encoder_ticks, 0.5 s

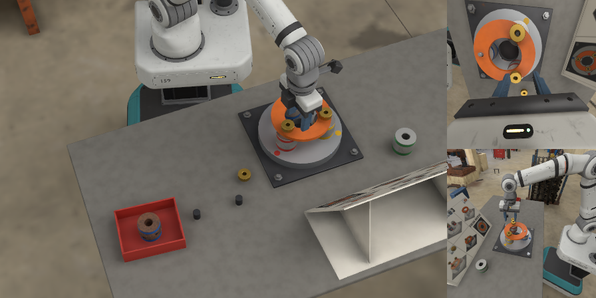R joints -32 22 87 0 70 96, 525 293 143, 1 0 -100, 90 44 1, 48. Torso joints 354. Camera 1563 77 1559, -56 2 -83, 7 100 -2
1680,2301,3037,2046,2849,3144,48,354

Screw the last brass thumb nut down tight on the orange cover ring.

1791,2300,3043,2044,2846,2384,48,354
